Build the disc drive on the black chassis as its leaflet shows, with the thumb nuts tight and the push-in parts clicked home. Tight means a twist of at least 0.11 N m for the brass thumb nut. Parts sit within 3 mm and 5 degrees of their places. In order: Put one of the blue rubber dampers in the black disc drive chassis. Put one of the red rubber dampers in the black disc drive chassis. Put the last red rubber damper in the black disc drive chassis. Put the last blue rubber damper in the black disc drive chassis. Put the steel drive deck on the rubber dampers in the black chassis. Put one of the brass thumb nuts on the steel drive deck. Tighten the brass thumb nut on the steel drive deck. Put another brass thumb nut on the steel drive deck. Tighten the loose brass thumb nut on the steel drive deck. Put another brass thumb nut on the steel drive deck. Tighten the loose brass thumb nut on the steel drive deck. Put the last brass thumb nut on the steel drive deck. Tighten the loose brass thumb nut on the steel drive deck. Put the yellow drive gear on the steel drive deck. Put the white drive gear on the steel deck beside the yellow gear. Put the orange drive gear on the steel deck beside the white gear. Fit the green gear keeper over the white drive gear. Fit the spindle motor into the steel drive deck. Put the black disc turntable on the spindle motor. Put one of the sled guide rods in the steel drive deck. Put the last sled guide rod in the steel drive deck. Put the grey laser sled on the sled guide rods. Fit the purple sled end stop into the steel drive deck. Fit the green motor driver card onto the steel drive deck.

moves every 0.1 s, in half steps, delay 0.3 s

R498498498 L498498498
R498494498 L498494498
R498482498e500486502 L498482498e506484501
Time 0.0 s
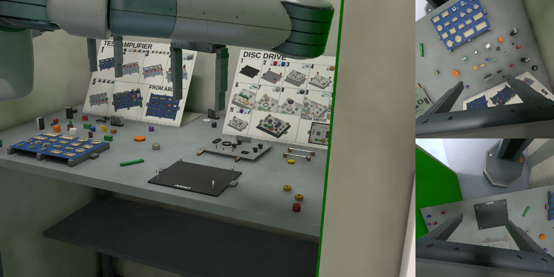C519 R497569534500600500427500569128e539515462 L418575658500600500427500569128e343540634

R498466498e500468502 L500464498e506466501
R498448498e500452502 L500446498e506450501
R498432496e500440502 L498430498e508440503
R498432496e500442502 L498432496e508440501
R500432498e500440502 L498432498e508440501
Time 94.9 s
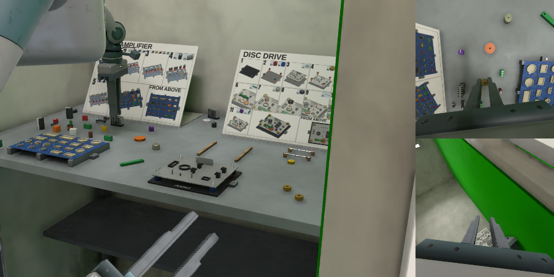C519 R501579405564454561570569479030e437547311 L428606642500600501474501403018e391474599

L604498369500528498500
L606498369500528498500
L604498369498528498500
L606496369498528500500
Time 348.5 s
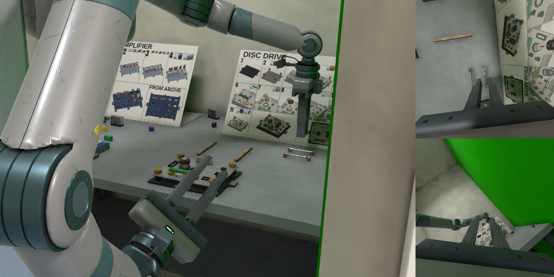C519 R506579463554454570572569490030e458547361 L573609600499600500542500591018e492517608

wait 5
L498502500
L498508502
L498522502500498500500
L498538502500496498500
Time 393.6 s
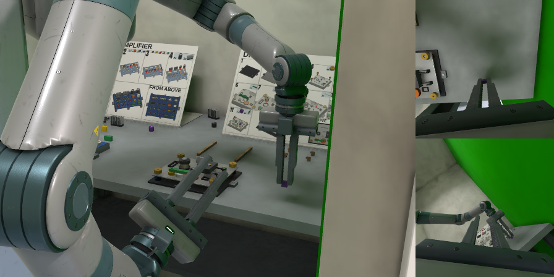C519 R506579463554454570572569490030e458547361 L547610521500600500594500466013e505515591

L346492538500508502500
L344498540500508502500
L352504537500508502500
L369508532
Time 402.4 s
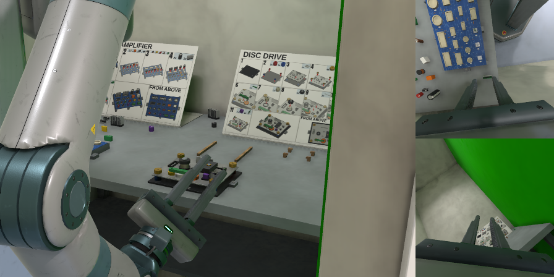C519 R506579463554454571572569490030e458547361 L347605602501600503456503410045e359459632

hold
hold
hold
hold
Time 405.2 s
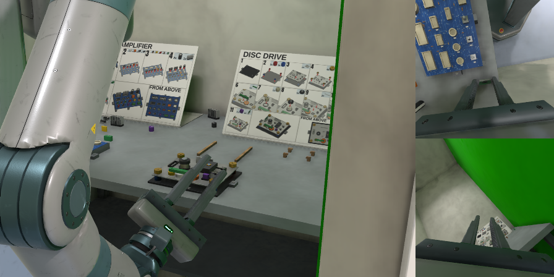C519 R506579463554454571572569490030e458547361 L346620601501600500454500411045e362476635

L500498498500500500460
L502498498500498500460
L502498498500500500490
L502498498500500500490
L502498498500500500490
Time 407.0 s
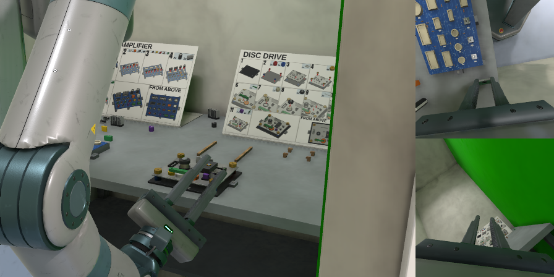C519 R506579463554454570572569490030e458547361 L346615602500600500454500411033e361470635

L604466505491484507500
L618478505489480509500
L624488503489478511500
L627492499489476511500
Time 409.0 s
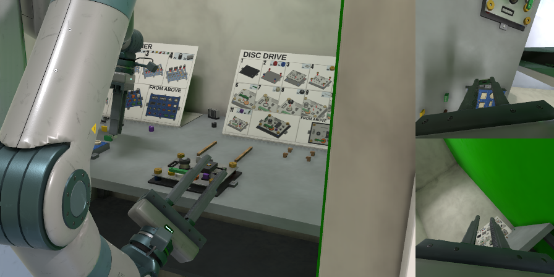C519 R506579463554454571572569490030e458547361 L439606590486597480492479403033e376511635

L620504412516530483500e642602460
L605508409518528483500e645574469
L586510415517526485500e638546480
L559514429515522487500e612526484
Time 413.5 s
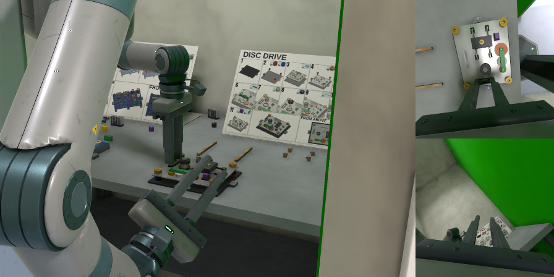C519 R506579463554454570572569490030e458547361 L480614560500600500457500410033e423546623

hold
hold
hold
L498488500
L498476500
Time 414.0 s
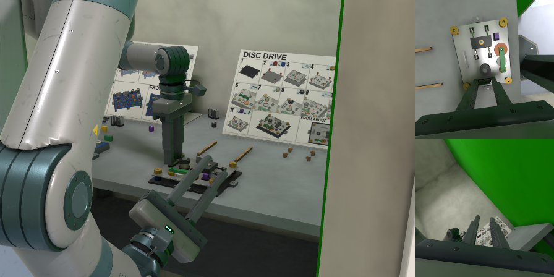C519 R506579463554454570572569490030e458547361 L480614560500600500457500410040e424546623

L500452502
L500432504e530464527
L503412516e535448539
L507398533500500500510e535426553
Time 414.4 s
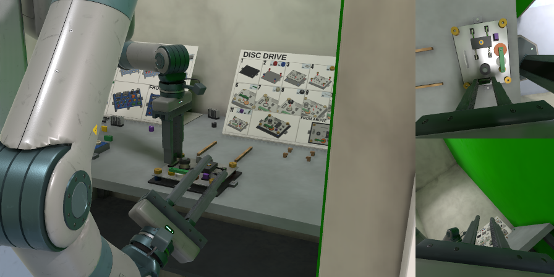C519 R506579463554454570572569490030e458547361 L480613560500600500457500409040e424546623

L514390564
L520388590
L522392608
L524402613
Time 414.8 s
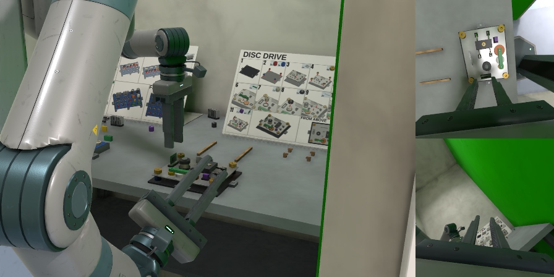C519 R506579463554454570572569490030e458547361 L480601562500600500457501410047e428539628

L520422596
L516446572
L508472543
L504492520
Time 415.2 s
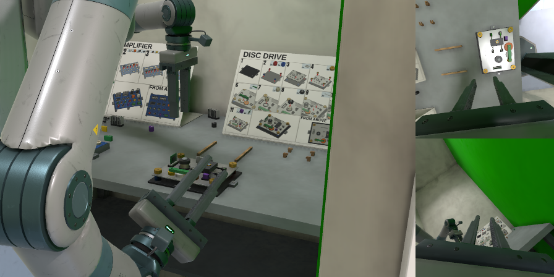C519 R506579463554454570572569490030e458547361 L484583579500600500457500409050e425520640

L501504508
L500508502
hold
L498502498500500500500
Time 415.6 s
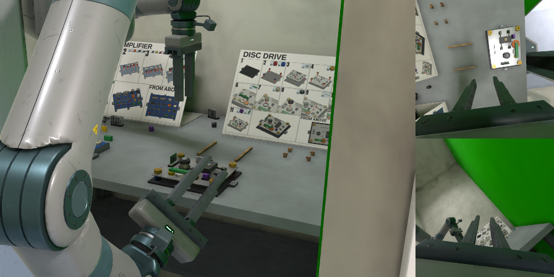C519 R506579463554454570572569490030e458547361 L486578587500600500457500410050e423516642

hold
hold
hold
hold
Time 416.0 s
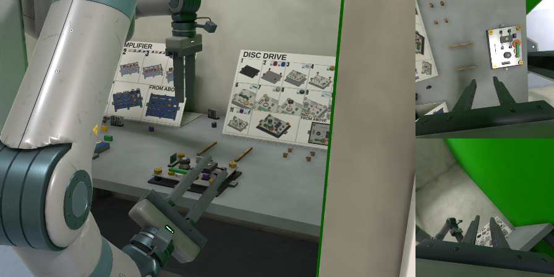C519 R506579463554454570572569490030e458547361 L486579587500600500457500409050e423516642

hold
hold
hold
hold
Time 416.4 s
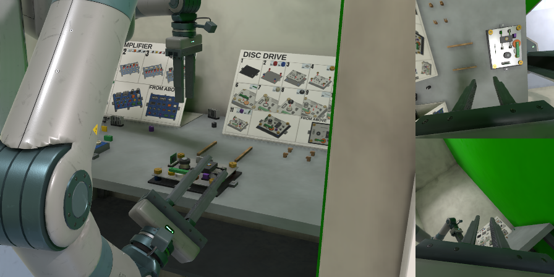C519 R506579463554454571572569490030e458547361 L486579587500600500457500409050e423516642

hold
hold
hold
hold
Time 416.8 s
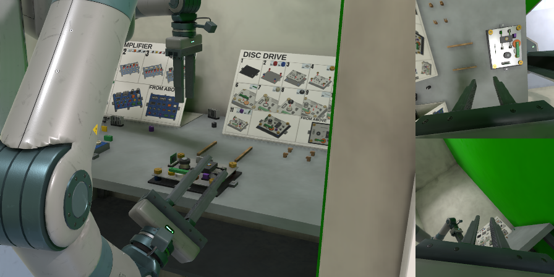C519 R506579463554454571572569490030e458547361 L486579587500600500457500410050e423516642

done
